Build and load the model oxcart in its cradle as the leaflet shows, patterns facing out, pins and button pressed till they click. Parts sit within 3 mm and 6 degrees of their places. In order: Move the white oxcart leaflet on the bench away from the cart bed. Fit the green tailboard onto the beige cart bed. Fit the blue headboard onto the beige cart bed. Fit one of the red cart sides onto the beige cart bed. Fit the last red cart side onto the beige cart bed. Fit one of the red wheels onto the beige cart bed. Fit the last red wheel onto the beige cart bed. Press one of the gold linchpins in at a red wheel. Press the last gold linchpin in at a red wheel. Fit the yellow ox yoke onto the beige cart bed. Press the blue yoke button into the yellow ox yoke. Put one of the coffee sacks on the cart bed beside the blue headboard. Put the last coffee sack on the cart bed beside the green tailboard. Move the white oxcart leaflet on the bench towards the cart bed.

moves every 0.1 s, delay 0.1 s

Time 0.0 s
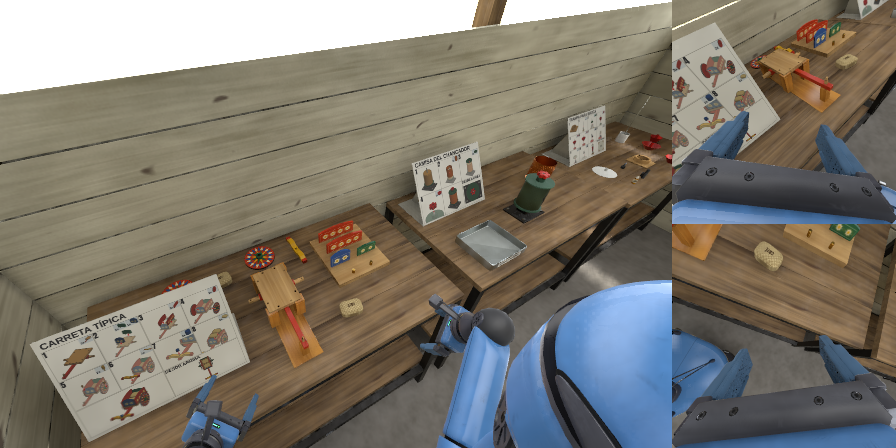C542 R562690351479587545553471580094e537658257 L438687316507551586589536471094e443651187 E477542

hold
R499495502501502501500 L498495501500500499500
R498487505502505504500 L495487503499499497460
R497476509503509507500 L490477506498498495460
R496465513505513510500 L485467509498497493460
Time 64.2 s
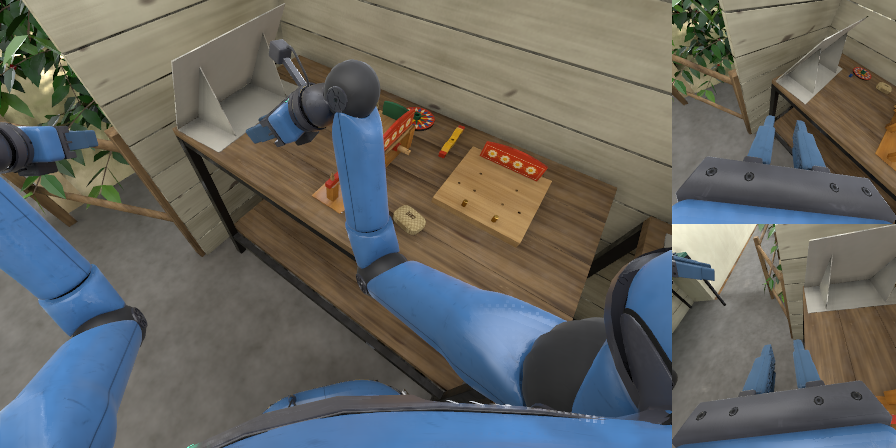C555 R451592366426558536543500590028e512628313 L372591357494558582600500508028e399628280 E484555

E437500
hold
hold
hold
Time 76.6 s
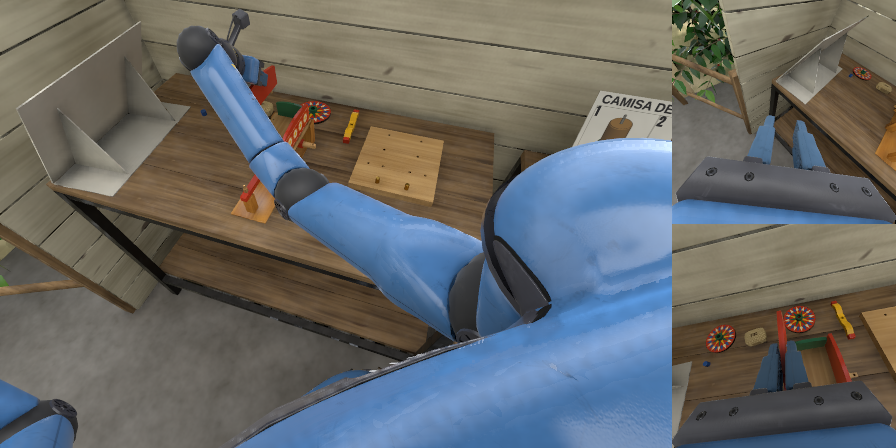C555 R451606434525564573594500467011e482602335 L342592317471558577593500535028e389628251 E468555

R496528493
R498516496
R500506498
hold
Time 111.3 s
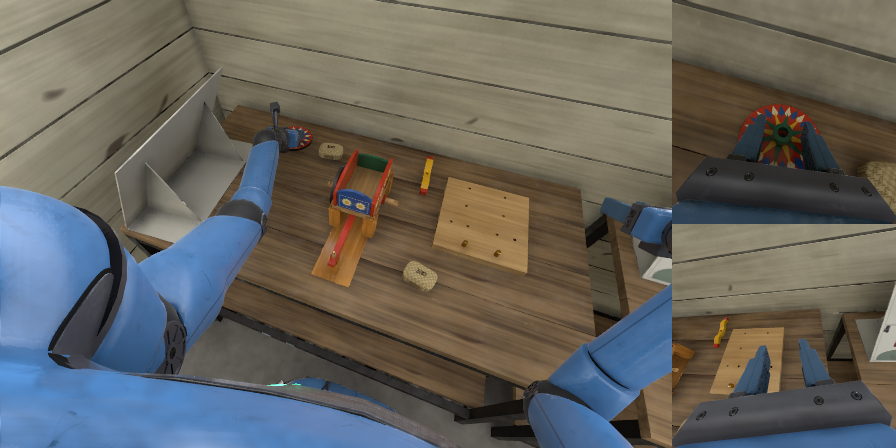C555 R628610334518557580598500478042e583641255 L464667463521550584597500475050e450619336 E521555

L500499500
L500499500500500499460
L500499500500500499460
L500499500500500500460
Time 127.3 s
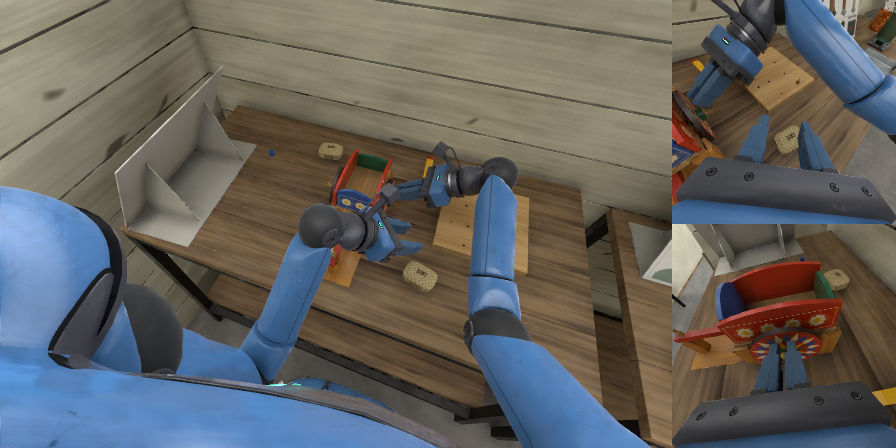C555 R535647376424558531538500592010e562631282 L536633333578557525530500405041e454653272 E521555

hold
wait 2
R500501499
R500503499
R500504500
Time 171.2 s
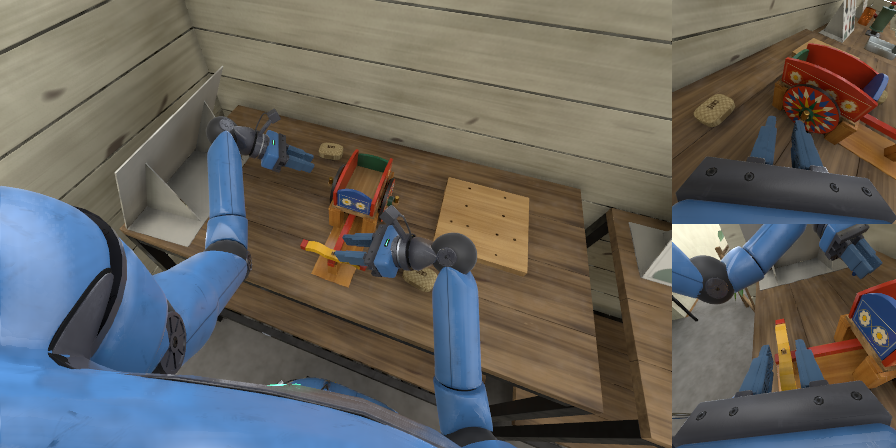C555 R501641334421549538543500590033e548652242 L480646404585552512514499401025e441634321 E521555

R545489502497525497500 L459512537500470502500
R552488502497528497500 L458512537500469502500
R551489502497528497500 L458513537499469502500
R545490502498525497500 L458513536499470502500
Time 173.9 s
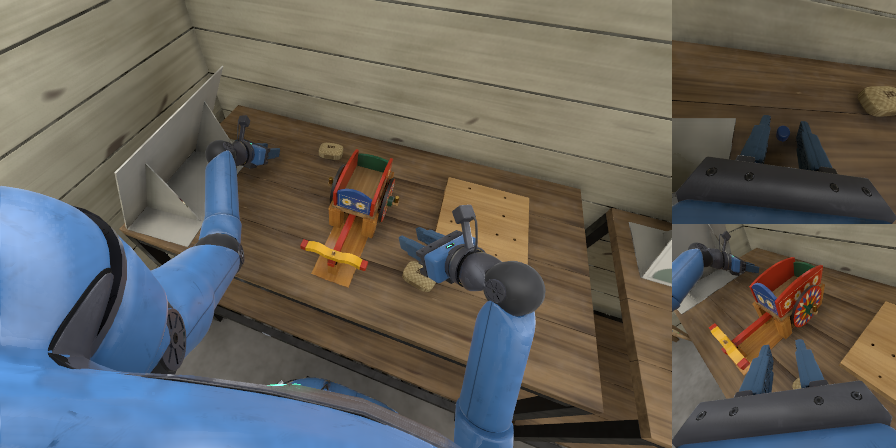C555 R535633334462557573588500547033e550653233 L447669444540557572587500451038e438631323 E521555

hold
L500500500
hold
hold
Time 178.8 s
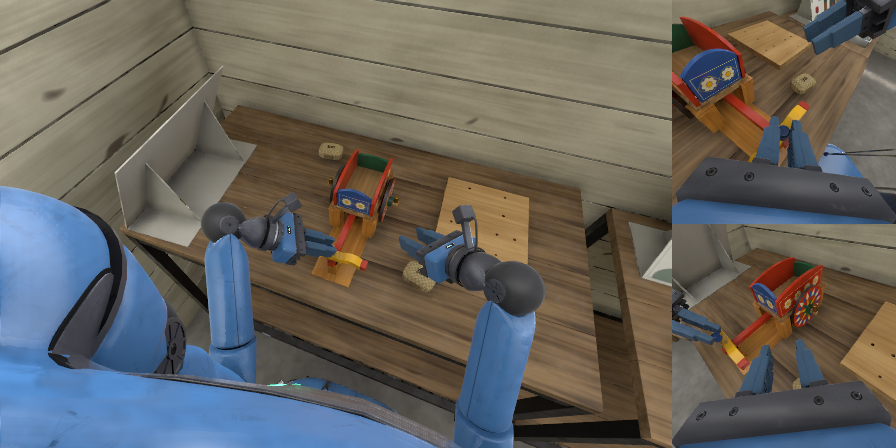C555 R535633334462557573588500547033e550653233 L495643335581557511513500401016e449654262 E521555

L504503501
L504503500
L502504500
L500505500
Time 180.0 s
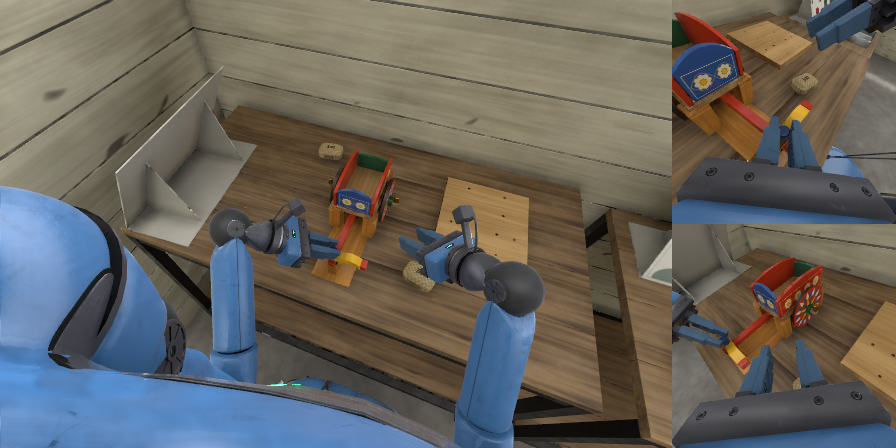C555 R535633334462557573588500547033e550653233 L497647336582556511513501401016e449654260 E521555

hold
hold
hold
L500500500500500500515
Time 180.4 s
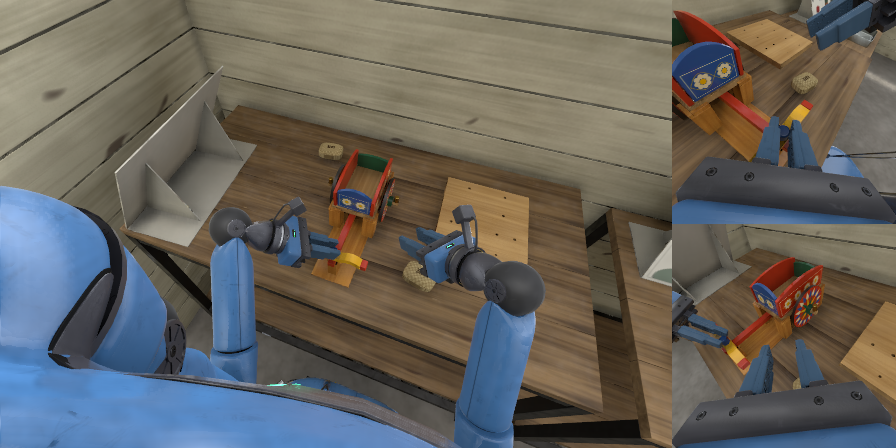C555 R535633334462557573588500547033e550653233 L497647335582557511513500401016e449654260 E521555

L500500500500501500514
hold
hold
hold
hold
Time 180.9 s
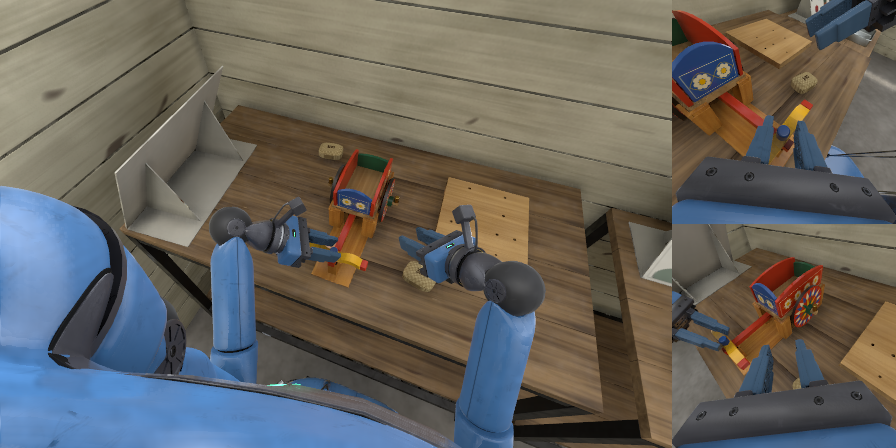C555 R535633334462557573588500547033e550653233 L497647335582557510513500401030e449654260 E521555

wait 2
L496493499
L491486498
L488481499500499501500
L487478504
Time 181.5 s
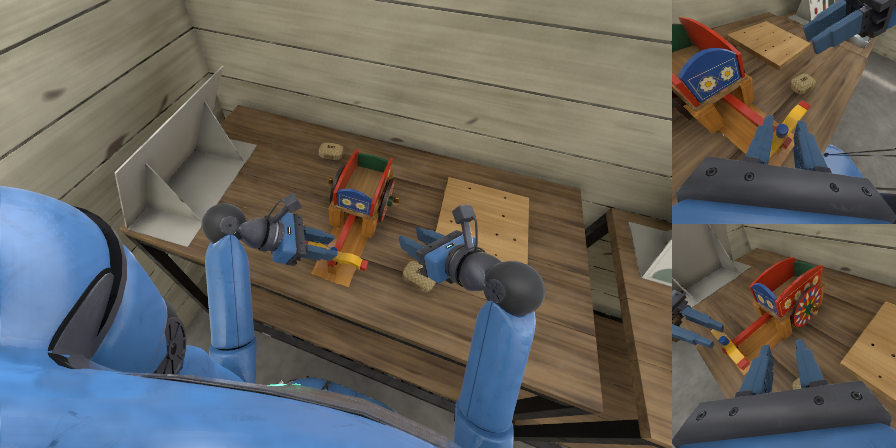C555 R535633334462557573588500547033e550653233 L494643335582557511513500401030e449654262 E521555

L487479517499495501500
L488480533499489502540
L485479545499486502540
L481476551499484502540
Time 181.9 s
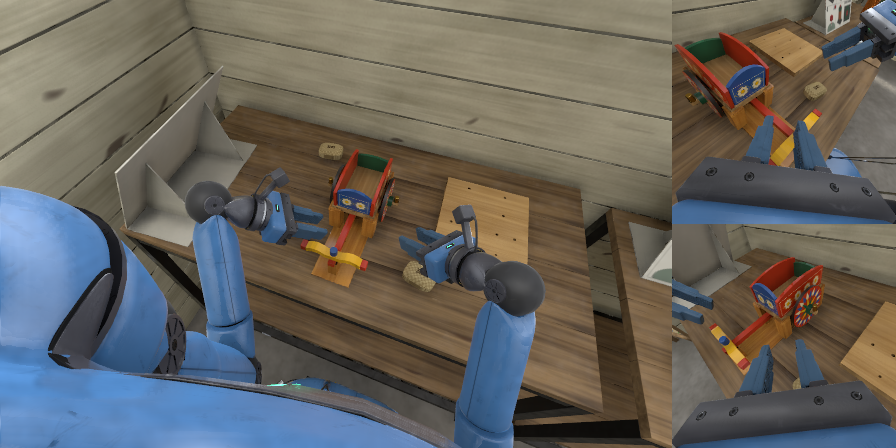C555 R535633334462557573588500547033e550653233 L488633345578559519524500403030e448653273 E521555

L477475552499482503540
L473474551499482503540
L469474549500482502537
L465474547500481502500
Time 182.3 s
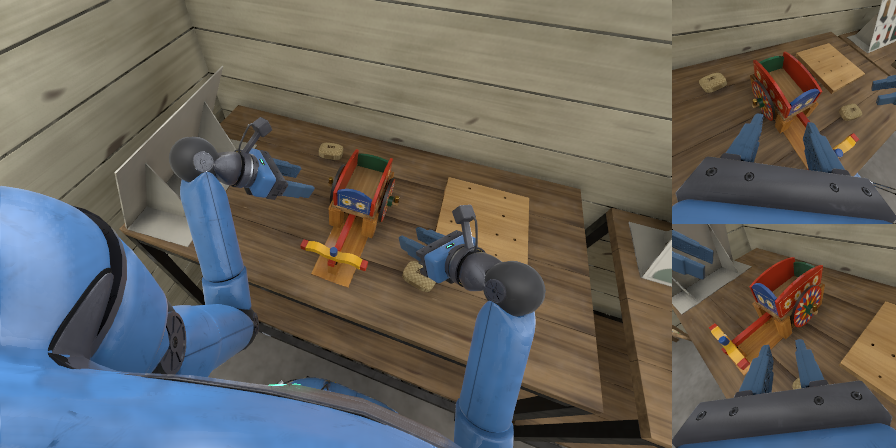C555 R535633334462557573588500547033e550653233 L478622368569562538548500412065e445649294 E521555

L462474544500481501500
L459475541500481501500
L455476537500481501500
L451476534500481501500
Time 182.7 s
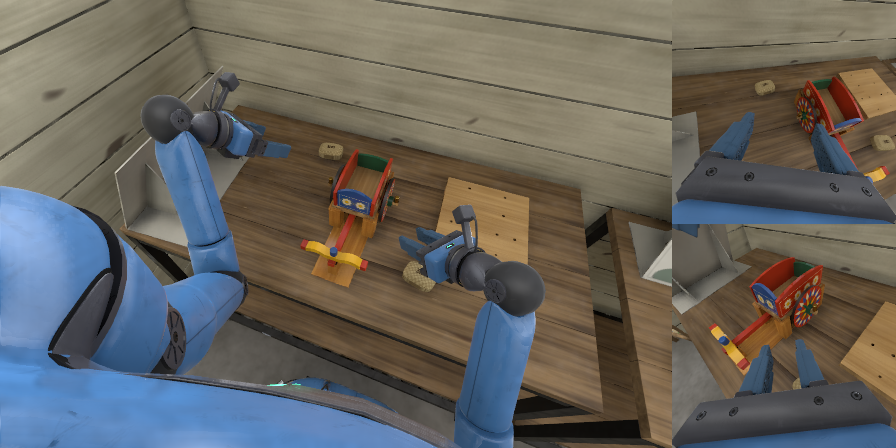C555 R535633334462557573588500547033e550653233 L461611388554564555571500430080e439641310 E521555

L448477530501481501500
L445478525501481501500
L442480520501481500500
L441482515501482500500
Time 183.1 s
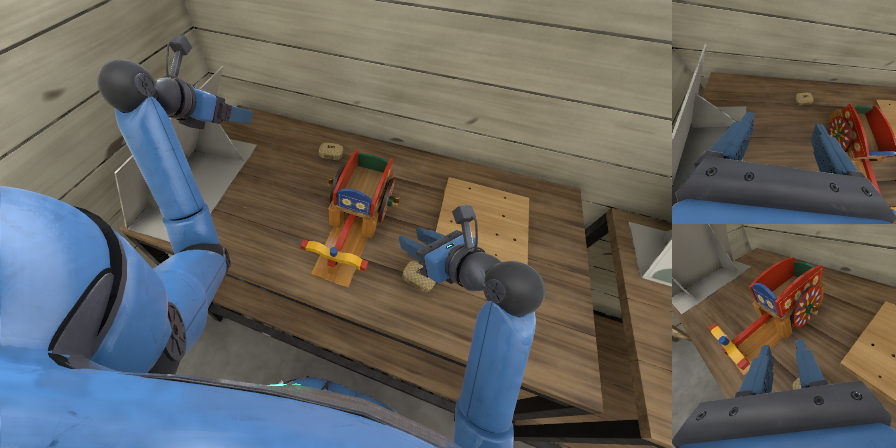C555 R535633334462557573588500547033e550653233 L438600401537564568588501452080e431632321 E521555

L439484508502482500500
L437486502502482500500
L437489494502482500500
L439492487502483500500
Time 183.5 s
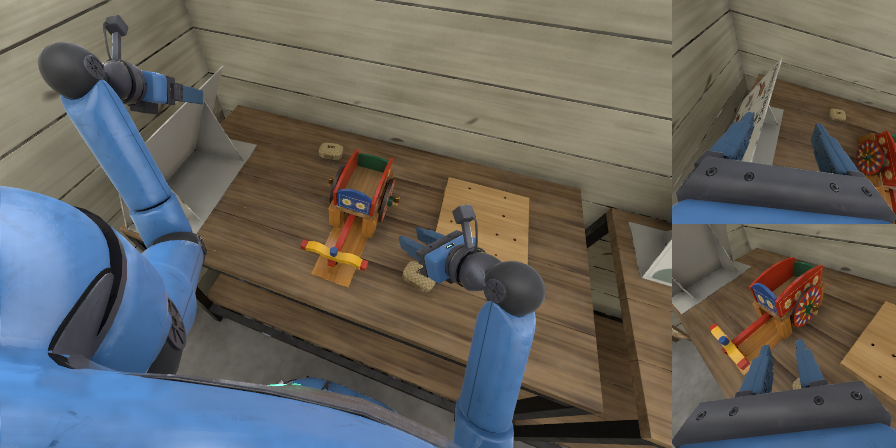C555 R535633334462557573588500547033e550653233 L411594404517562577597501477080e421627323 E521555

L441494479503484500500
L445496473503484500500
L454499470502486500500
L463500471502489500500
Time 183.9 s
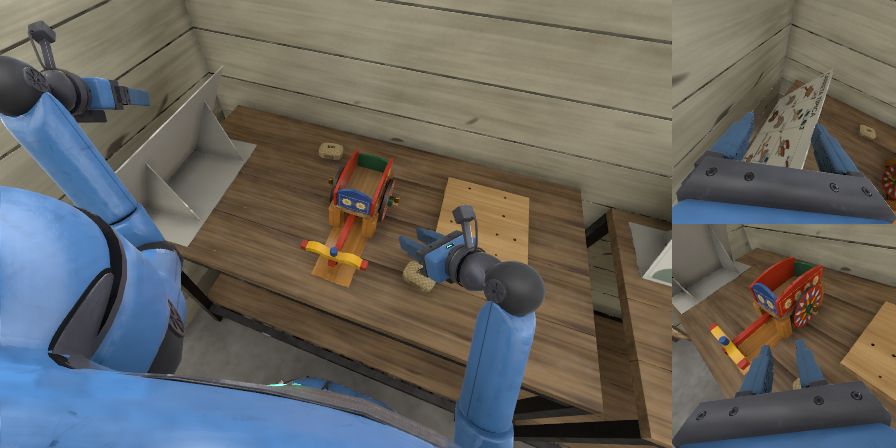C555 R535633334462557573588500547033e550653233 L385592395498559581600500502080e411627317 E521555

L474500477501492500500
L484499483501494500500
L492500491
hold
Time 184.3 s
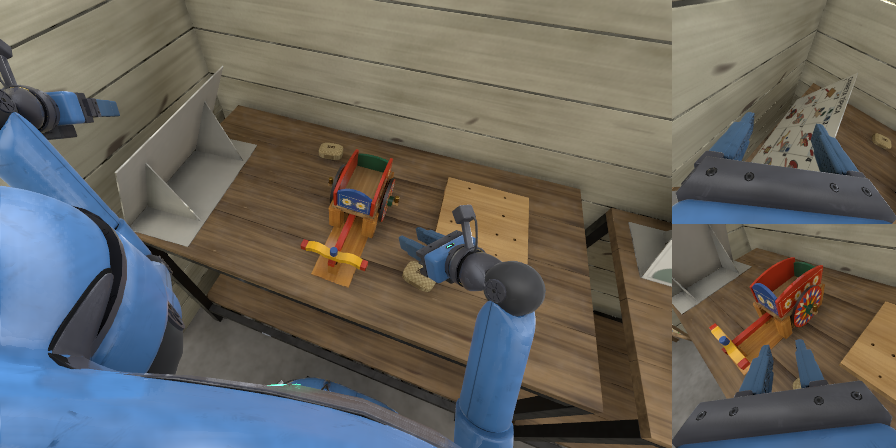C555 R535633334462557573588500547033e550653233 L375592386489557582599500513080e407629311 E521555

hold
hold
hold
B498502495
B495505485
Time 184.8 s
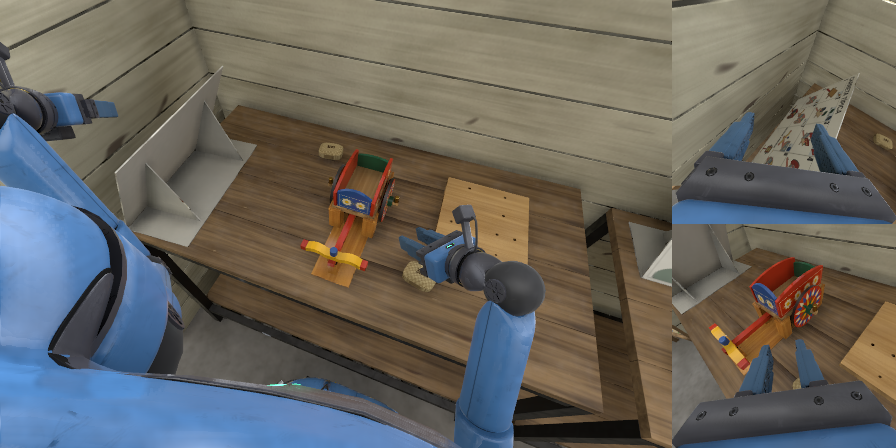C555 R535633334462557573588500547033e550653233 L375592386489557581599500513080e406629310 E521555

B492508474
B490511465
B487515456
B484518447
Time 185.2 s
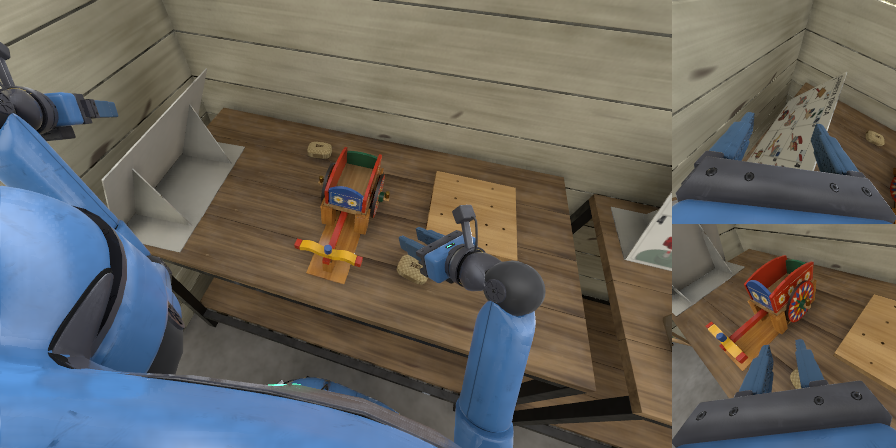C555 R535633334462557573588500547033e550653233 L375592386489557581599500513080e406629311 E521555

B482520439
B481522434
B480524429
B479525425
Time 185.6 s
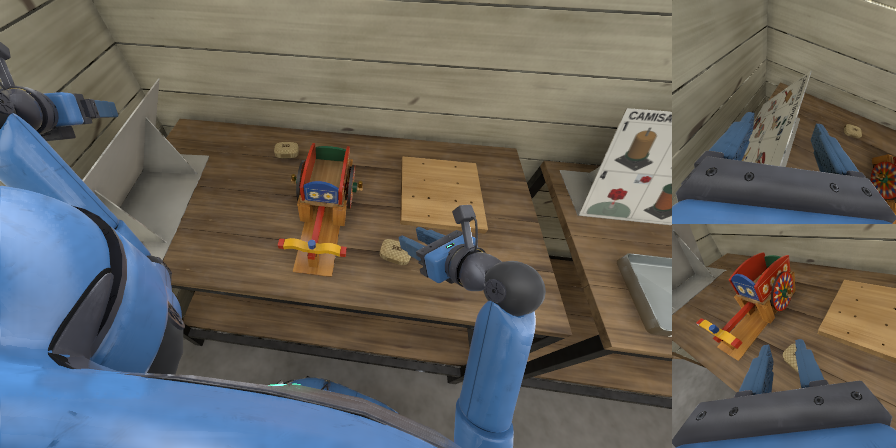C555 R535633334462557573588500547033e550653233 L375592386489557581599500513080e406629311 E521555

B478525422
B477526422
B478526424
B479525426
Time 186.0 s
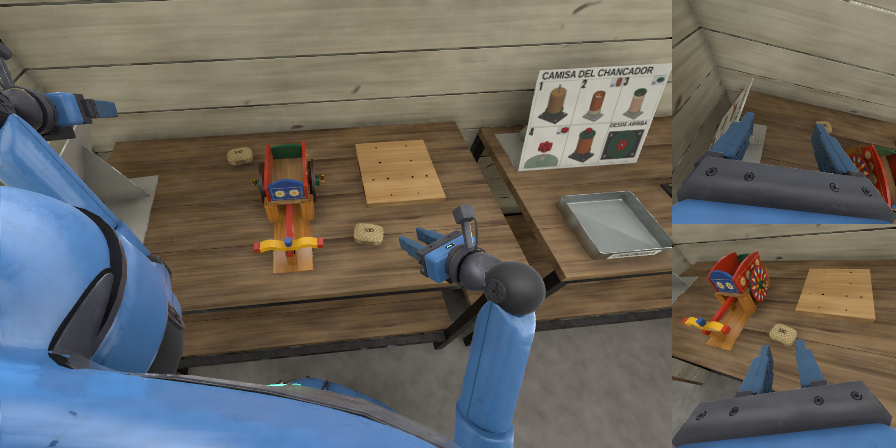C555 R535633334462557573588500547033e550653233 L375592386489557581599500513080e406629310 E521555

B480523429
B481521435
B483519441
B485517449
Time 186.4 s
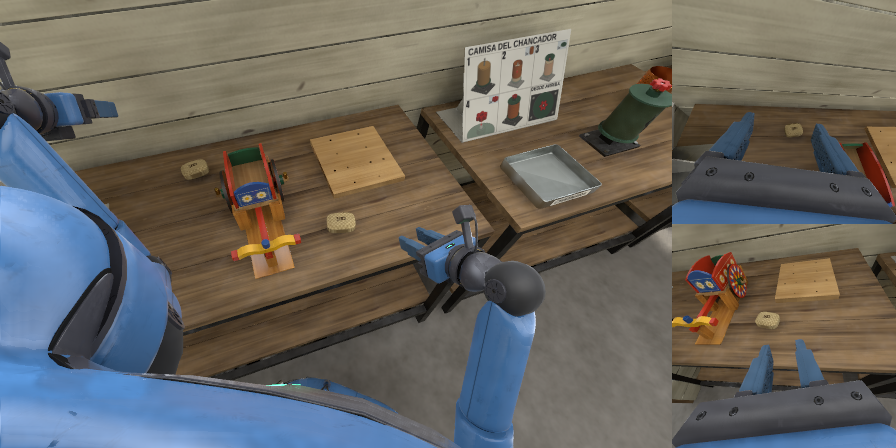C555 R535633334462557573588500547033e550653233 L375592386489557581599500513080e406629311 E521555

B487514457
B490511467
B493507477
B496504487
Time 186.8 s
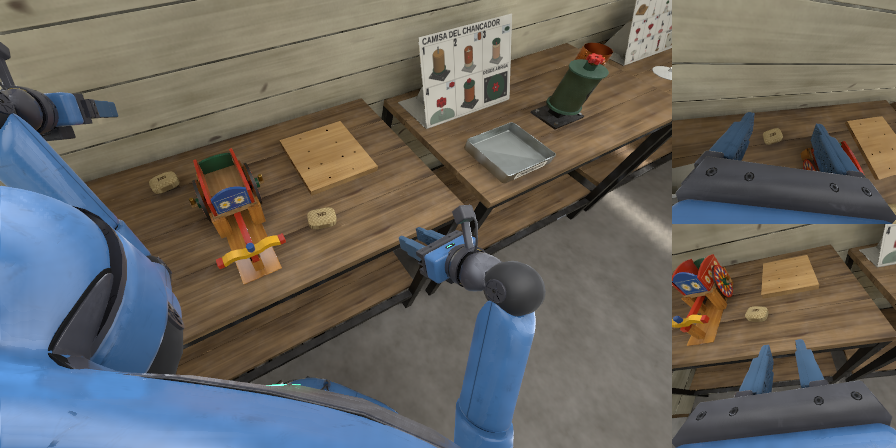C555 R535633334462557573588500547033e550653233 L375592386489557581599500513080e407629311 E521555

hold
hold
hold
hold
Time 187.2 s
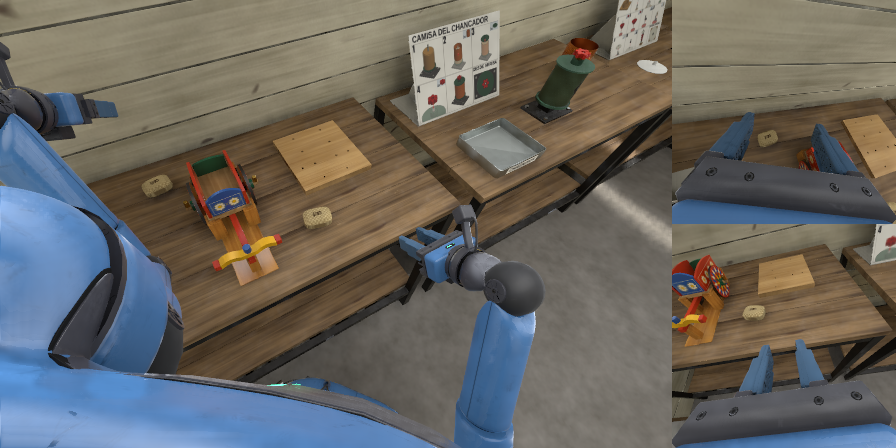C555 R535633334462557573588500547033e550653233 L375592386489557581599500513080e406629311 E521555

hold
R500501500 L500502500
R500508500e500508500 L500508500e500508500
R500517500e500517500 L500516500e500516500
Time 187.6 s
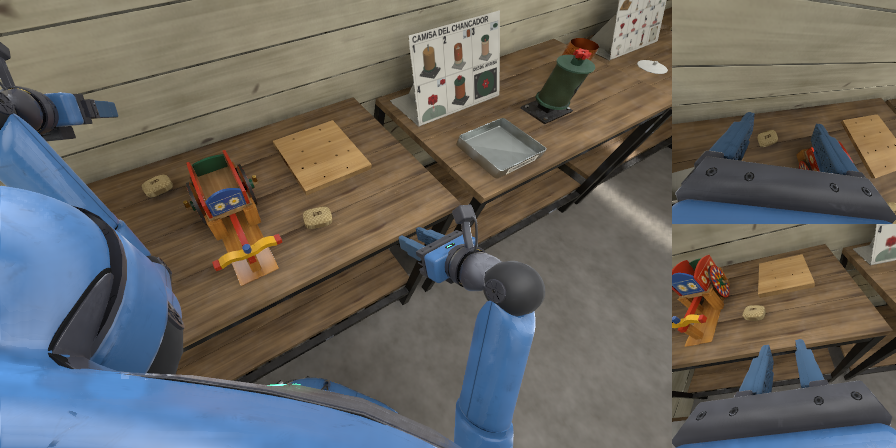C555 R535634334462557573588500547033e550653233 L375592386489557581599500513080e407629310 E521555

R500522500e500521498 L500522500e500522499
R500524500e500521497 L500524500e502523498
R500523500e500521497 L500522500e501522499
R500518500e500520501 L500517500e499519501
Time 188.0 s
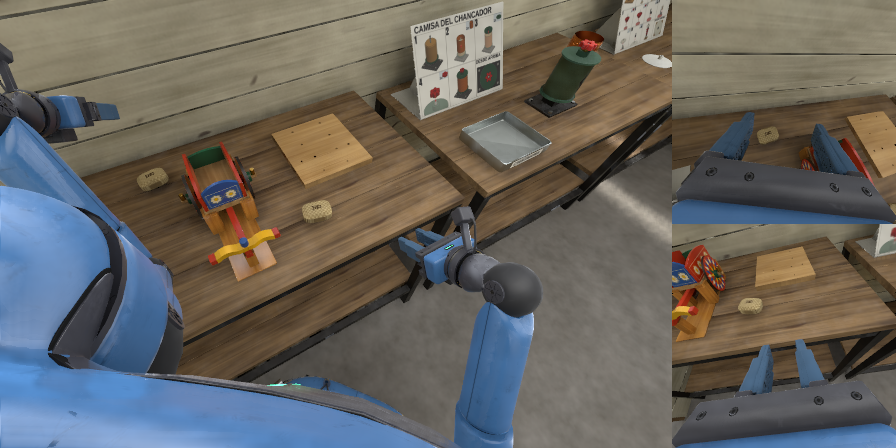C555 R535635334462557573588500547033e550653231 L375593386489557581599500513080e407630310 E521555

R500510500e501517506 L500510500e497513503
hold
hold
hold
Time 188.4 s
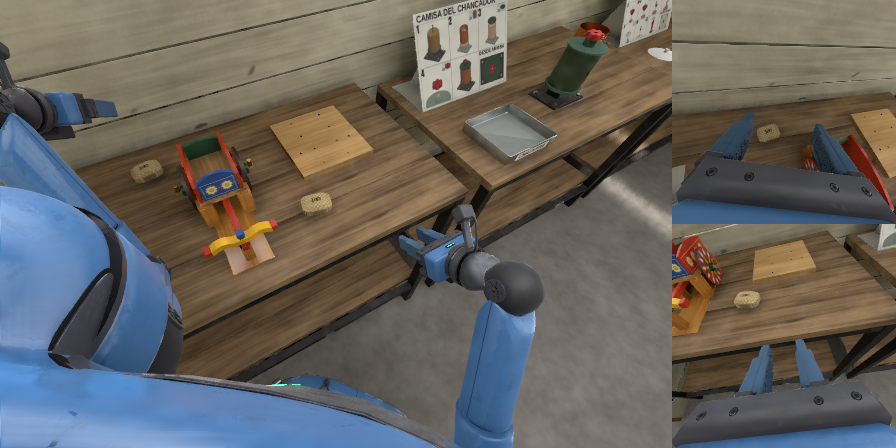C555 R535633334462557573588500547033e550653233 L375591386489557582599500513080e406629311 E521555

hold
hold
L499506502497504501500
L498513506495508502500
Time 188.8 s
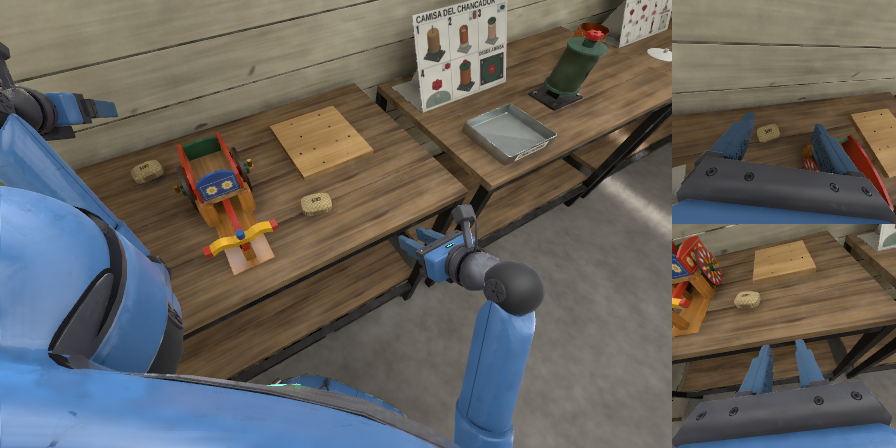C555 R535633334462557573588500547033e550653233 L375592386489557582599500513080e406629311 E521555

L496522510491513503500
L495529512488518505500
L493534514486522506500
L492539516484525507500
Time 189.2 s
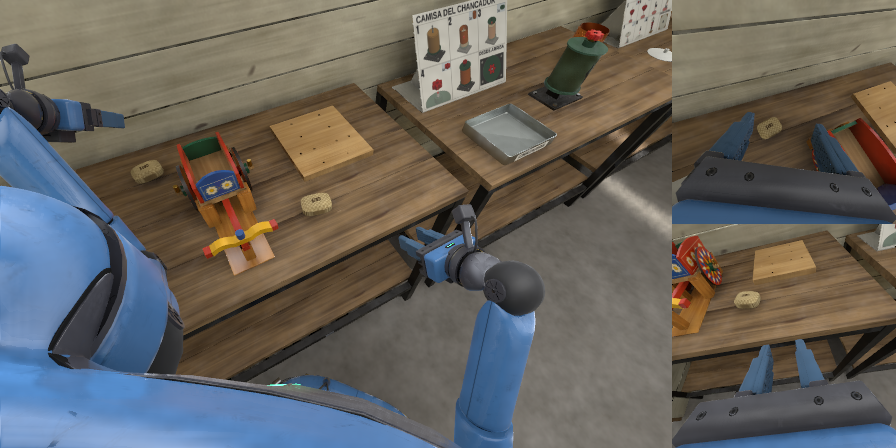C555 R535633334462557573588500547033e550653233 L373601390501567574600506493080e404626312 E521555

L491540517483525507500
L491540516483525507500
L490539515483525507500
L490538514483525507500
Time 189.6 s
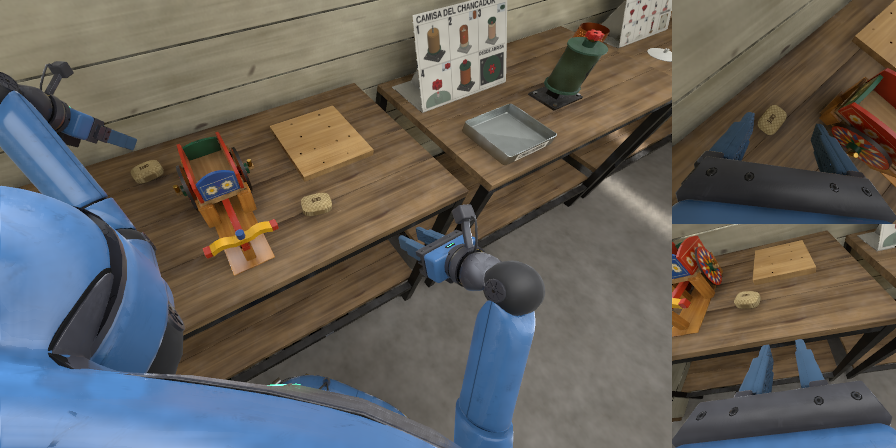C555 R535633334462557573588500547033e550653233 L369619397518584551588509454080e401617319 E521555

L490535513485523507500
L491530512487520506500
L493522509491515505500
L495514505494509504500
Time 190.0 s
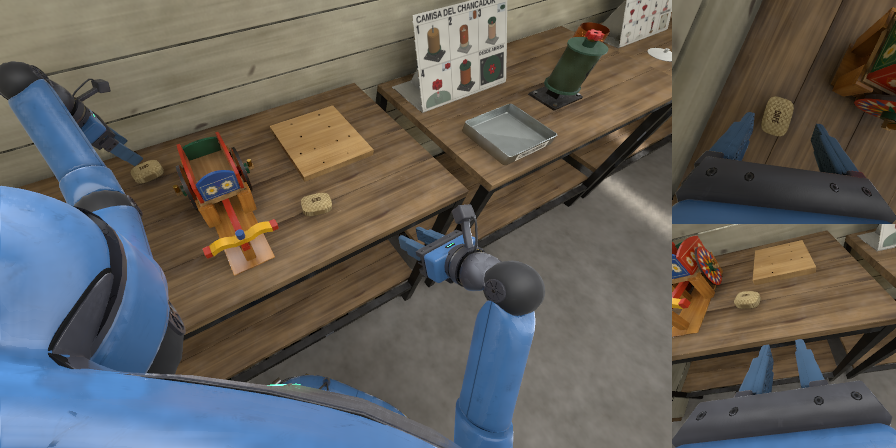C555 R535633334462557573588500547033e550653233 L366635403523595522565502424080e399602329 E521555

L497506502497504503500
hold
hold
L500500500500500500500
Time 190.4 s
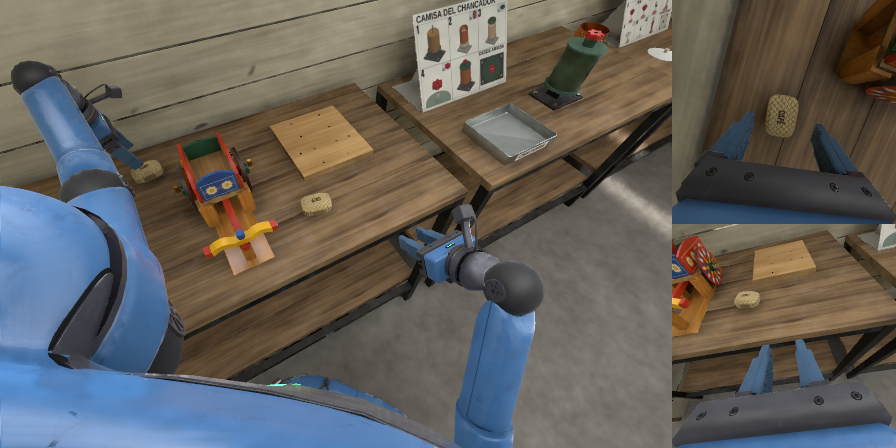C555 R535633334462557573588500547033e550653233 L364638405521597515558500419080e399596333 E521555

hold
hold
hold
L500507501
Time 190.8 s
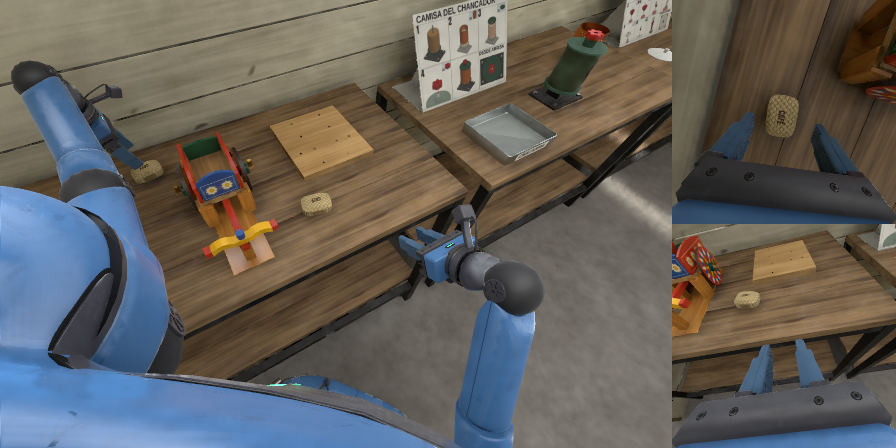C555 R535633334462557573588500547033e550653233 L364639405521597515558500419080e399596333 E521555

L501515502
L502519502
L502519502
L502517502
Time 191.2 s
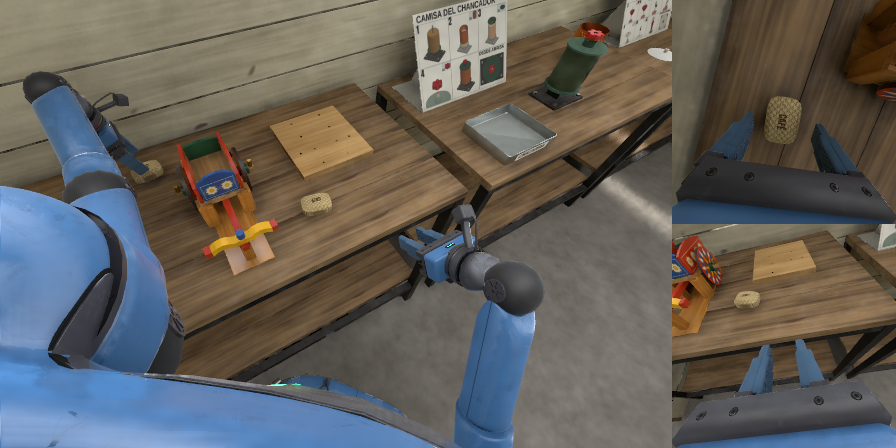C555 R535633334462557573588500547033e550653233 L365645406521597515558500419080e399597333 E521555

L502514502
L501513501
L501512501
L501507501
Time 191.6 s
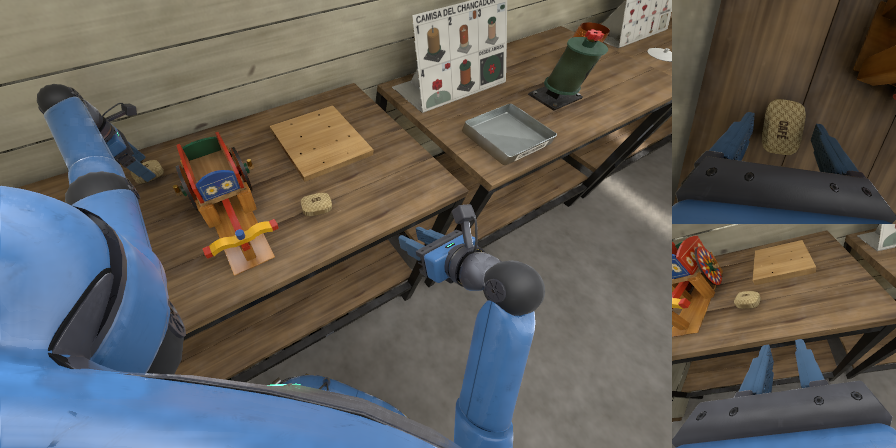C555 R535633334462557573588500547033e550653233 L365652406521597515558500419080e400598333 E521555

hold
hold
L500499499500499500460
L500500499500499500460
L500500500500500500460
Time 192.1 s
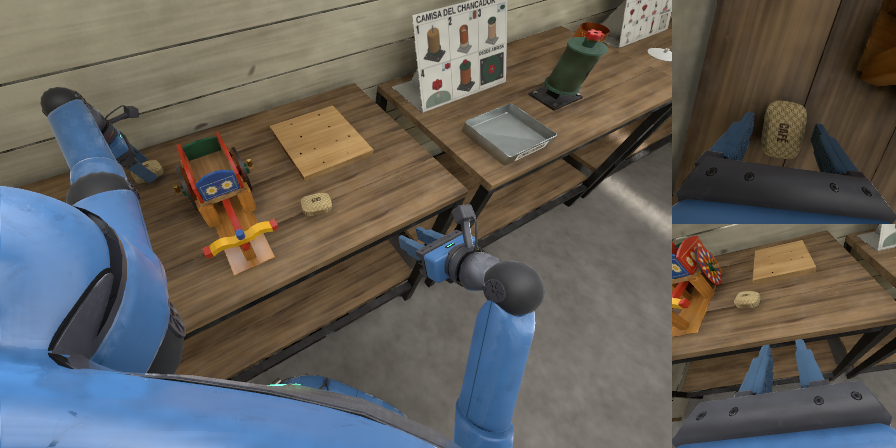C555 R535633334462557573588500547033e550653233 L366653406521597515559500419080e400598333 E521555

L500500500500500500460
L500499500500500500460
L500499500500500500490
L500499500500500500490
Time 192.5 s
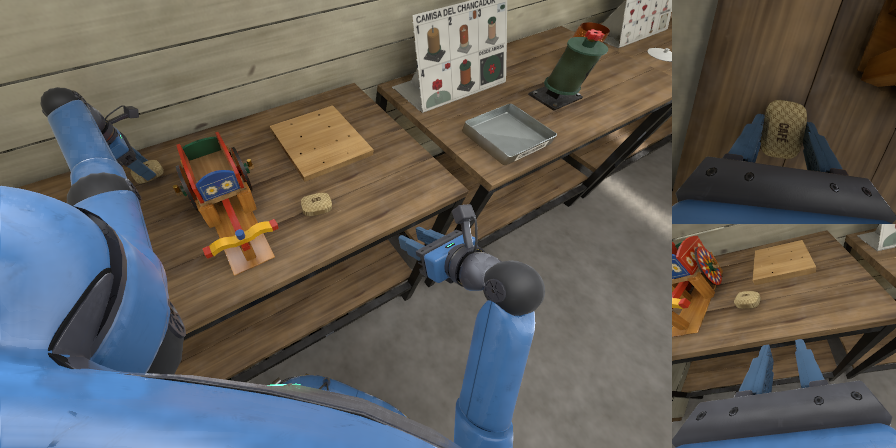C555 R535633334462557573588500547033e550653233 L366653406521597515559500419054e400598333 E521555

L500500500500500500490
hold
hold
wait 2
L500494500
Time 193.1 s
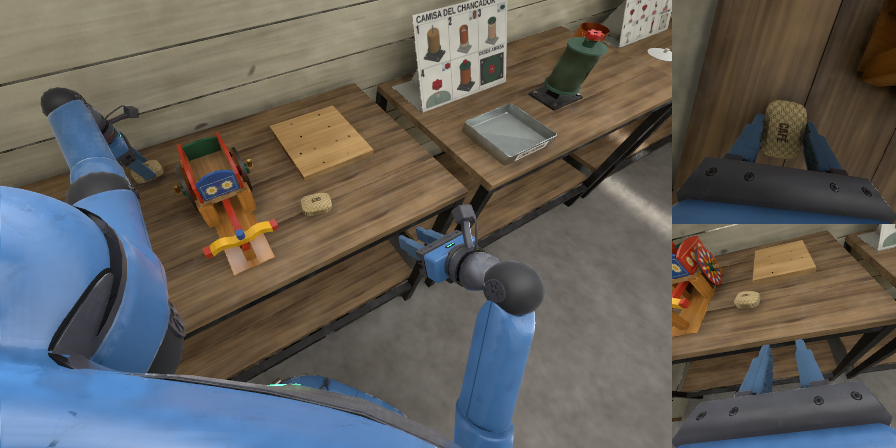C555 R535633334462557573588500547033e550653233 L366653406521597515559500419054e400598333 E521555

L500488500
L501483500
L501480499
L500473499
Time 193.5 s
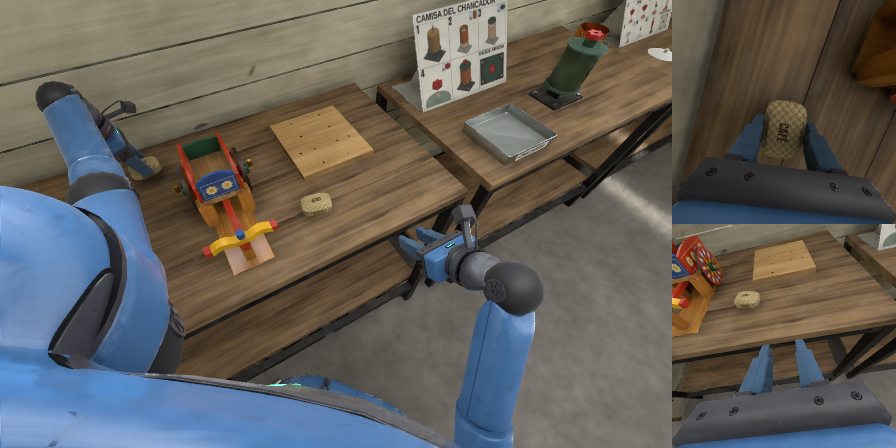C555 R535633334462557573588500547033e550653233 L366649407521597515559500419054e400598333 E521555

L500468500
L500472500
L500480499
L500489500
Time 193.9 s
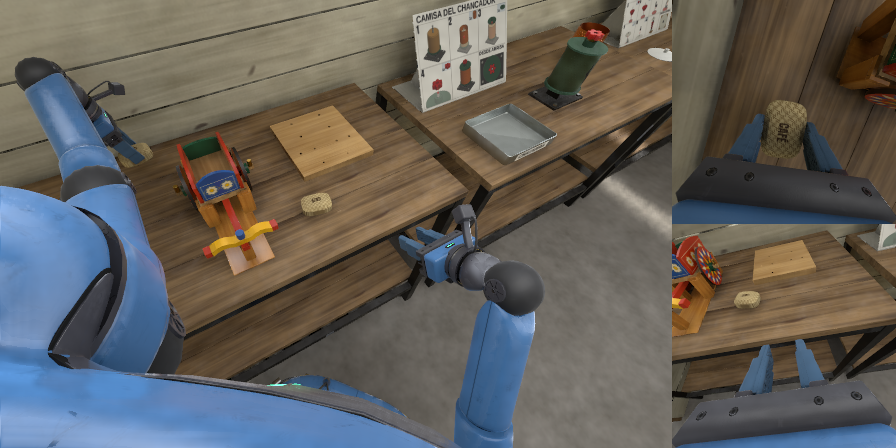C555 R535633334462557573588500547033e550653233 L366637406521597515559500419054e399595334 E521555

hold
hold
hold
hold
R501498499 L500497499
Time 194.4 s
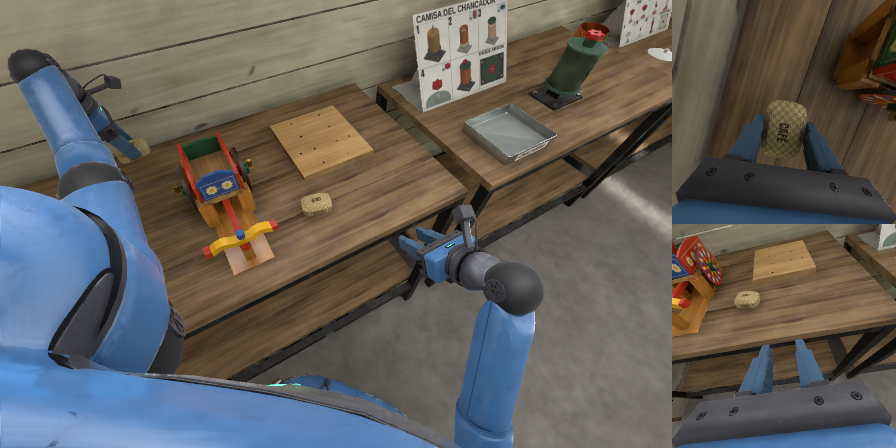C555 R535633334462557573588500547033e550653233 L366634406521597515559500419054e399594334 E521555

R500494499e500494500 L500494499e500496499
R500490500e500489499 L500490500e500491500
R500486500e500485499 L500486500e500486500
R500483499e500482499 L500482500e500483500
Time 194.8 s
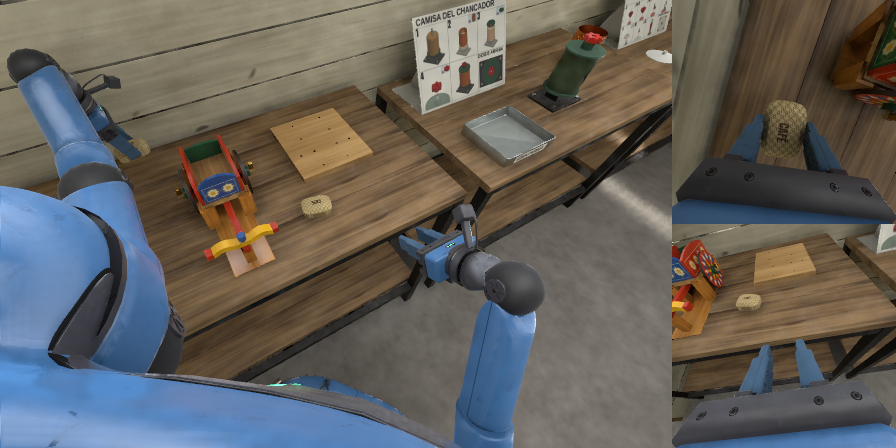C555 R535633334462557573588500547033e550654233 L366634406521597515559500419054e399595334 E521555

R500479500e500480500 L500479500e500481500
R500477500e500479503 L500476500e500480500
R500475500e501480505 L500474499e500479500
R500477500e500480502 L500477500e500480500
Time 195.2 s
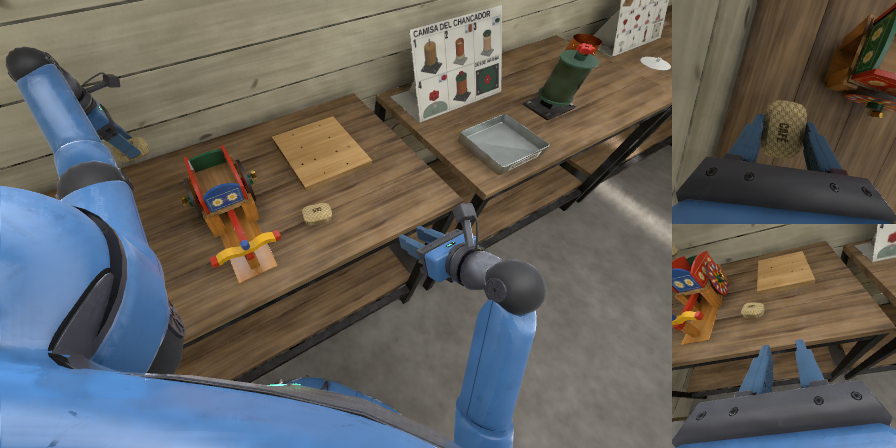C555 R535632334462557573588500547033e550654233 L366633406521597515559500419054e399595334 E521555

R500480500e500480500 L500480500e500481500
R500481500e500480499 L501481500e500481500
R501480500e500480499 L500480499e500481500
R501479499e500480500 L500479499e500481500
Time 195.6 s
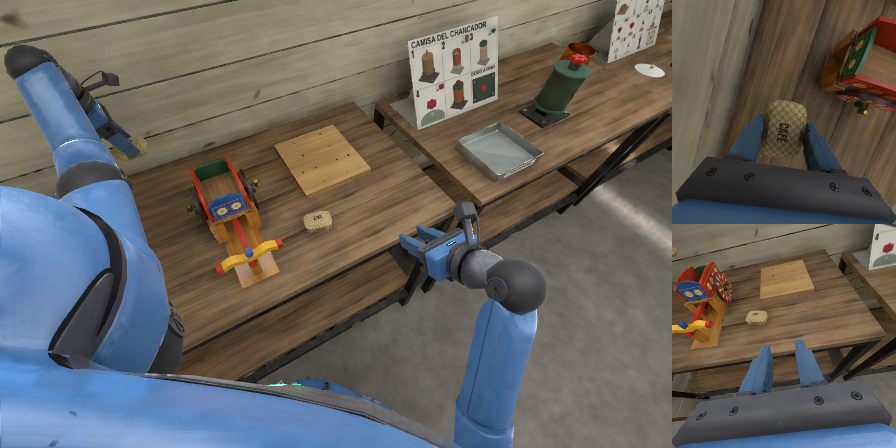C555 R535632334462557573588500547033e550654234 L366632406521597515559500419054e399594334 E521555

R500480499e500480500 L500480500e500481500
R500481500e500481499 L500481500e500481500
R500480500e500480500 L500480500e500481500
R500480500e500480500 L500480500e500481500
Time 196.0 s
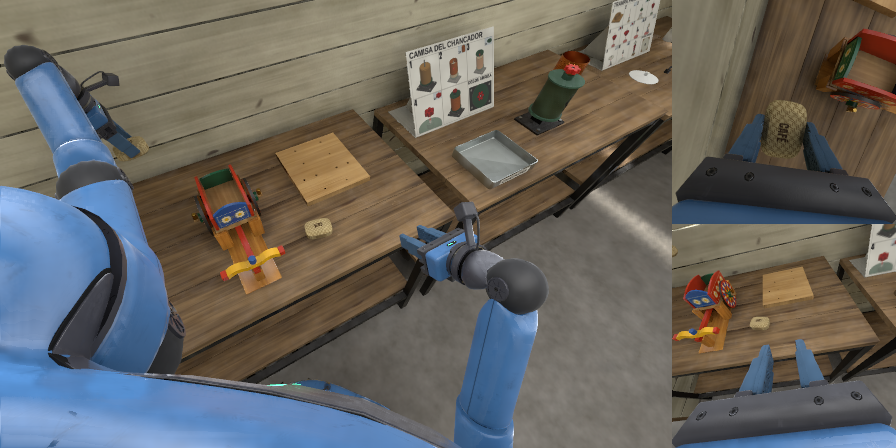C555 R535632334462557573588500547033e550654234 L366632406521597515559500419054e399594334 E521555

R500481500e500480499 L500480500e500481500
R500482500e500480498 L500480499e500481500
R500479499e500480500 L500479499e500481500
R500479499e500480500 L500480500e500481500
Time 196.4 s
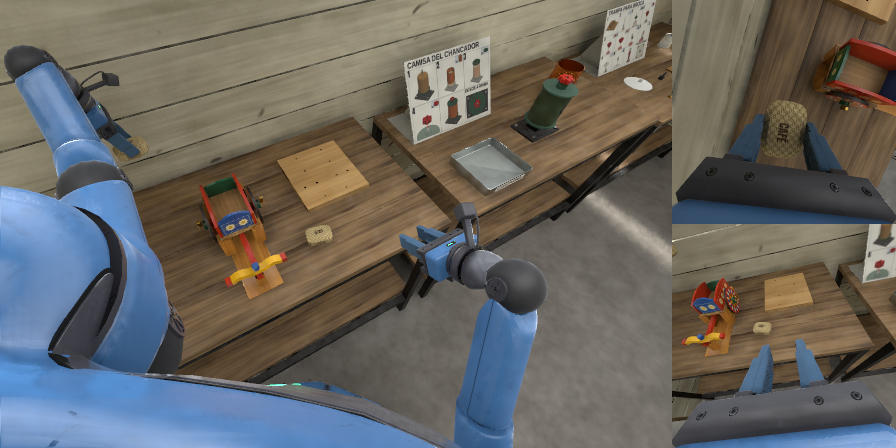C555 R535632334462557573588500547033e550654234 L366632406521597515559500419054e399594334 E521555

R500481500e500480499 L500480500e500481500
R500480500e500480500 L500479500e500481500
R500480500e500480500 L500480500e500481500
R500481500e500480499 L500481500e500481500
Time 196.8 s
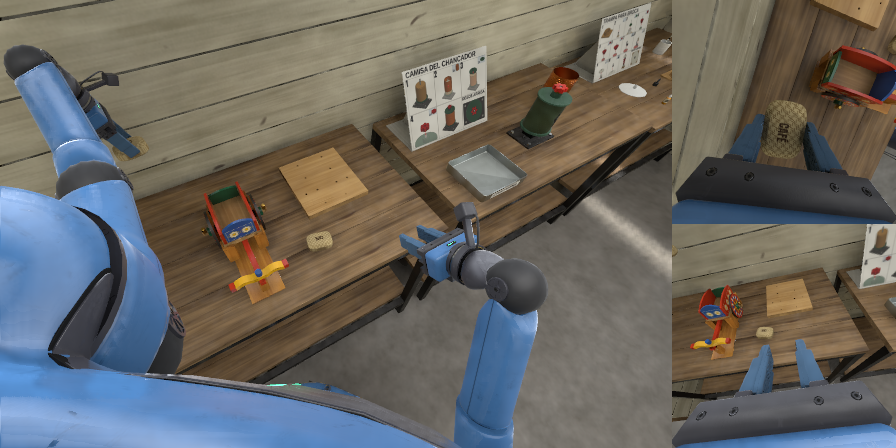C555 R535631334462557573588500547033e550654234 L366632406521597515559500419054e399594334 E521555

R500481500e500480499 L500480500e500481500
R501479499e500480500 L500479499e500481500
R501479499e500480500 L501479499e500481500
R500480500e500480499 L501480500e500481500
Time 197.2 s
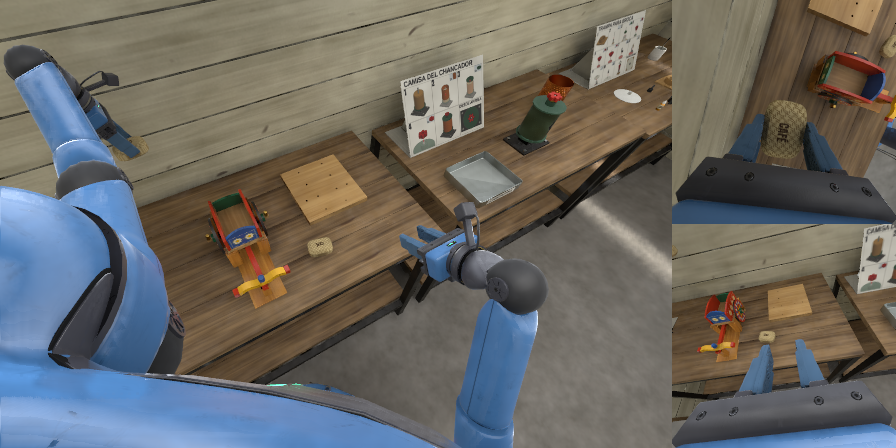C555 R535631334462557573588500547033e550654234 L366632406521597515559500419054e399594334 E521555

R500481500e500480500 L500480500e500480500
R500480500e500480500 L500480500e500481500
R500479500e500480500 L500479500e500481500
R500480500e500480500 L500480500e500481500
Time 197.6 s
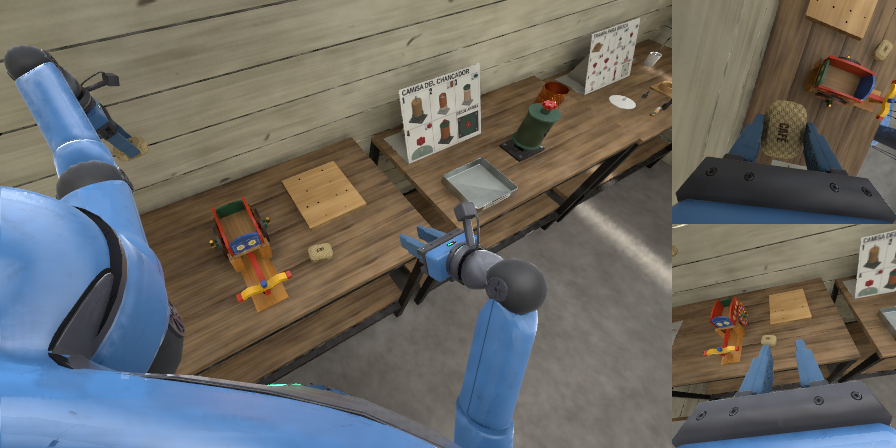C555 R535632334462557573588500547033e550654234 L366632406521597515559500419054e399594334 E521555

R500481499e500481499 L500481500e500481500
R500482499e500481498 L500482499e500482500
R500484500e500481496 L500483499e500483499
R500488500e500483495 L500487500e501485499
